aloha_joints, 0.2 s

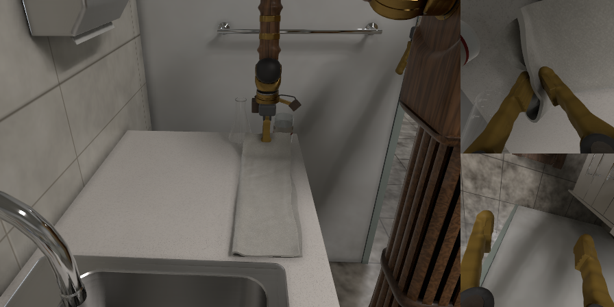R joints 117 2 58 107 110 55 -89, 363 23 256, -1 0 -100, 0 100 0, 100. L joints 116 41 -22 114 -48 11 92, 271 473 73, 7 -1 -100, -100 0 -7, 7. Torso joints 645. Camera -712 521 538, 88 6 -47, 6 -100 -1
[2.031, 0.708, -0.384, 1.992, -0.830, 0.189, 1.605, 0.07, 2.036, 0.039, 1.010, 1.876, 1.918, 0.961, -1.549, 1.00, 0.645]

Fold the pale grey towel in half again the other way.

[2.000, 0.713, -0.327, 1.935, -0.829, 0.090, 1.623, 0.07, 2.036, 0.039, 1.010, 1.874, 1.918, 0.961, -1.550, 1.00, 0.645]
